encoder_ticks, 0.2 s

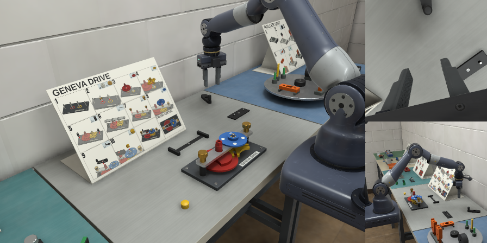R joints 12 51 58 0 71 13, 621 -115 978, 0 0 -100, -42 -91 0, 43. Torso joints 532. Base. Camera -114 807 1406, 63 -63 -46, -72 -69 -4
2180,2629,2706,2048,2859,2201,43,532,0,0,2048

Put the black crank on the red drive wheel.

2208,2733,2530,2045,2926,2208,43,532,0,0,2048
